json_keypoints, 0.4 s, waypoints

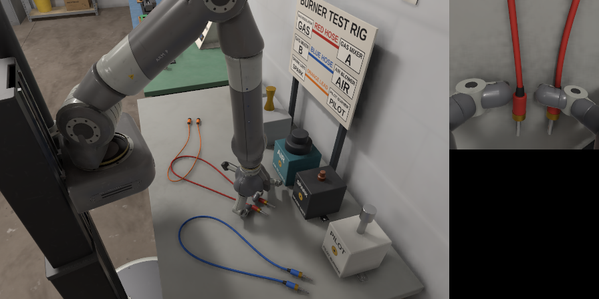R 436 -106 9, 9 4 -99, 90 41 10, 23, tips 0 -24 158, 30 123 159, 0 22 160, -30 123 159. Base. Camera 60 -673 804, 34 69 -64, 89 -46 -2
{"arm": {"points": [424.8, -110.9, 128.4, 416.4, -114.5, 6.9, 455.0, -96.8, 11.2], "thumb": [0.0, -24.3, 157.8], "index": [30.3, 123.1, 158.5], "middle": [0.0, 21.7, 160.1], "ring": [-30.3, 123.0, 158.6]}, "base": [0.0, 0.0, 0.000]}

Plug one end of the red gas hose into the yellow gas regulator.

{"arm": {"points": [423.4, -111.6, 124.7, 415.7, -114.8, 3.1, 454.5, -97.1, 7.7], "thumb": [0.0, -24.0, 157.7], "index": [30.3, 125.2, 156.4], "middle": [0.0, 22.0, 160.3], "ring": [-30.3, 125.1, 156.5]}, "base": [0.1, 0.0, 0.000]}
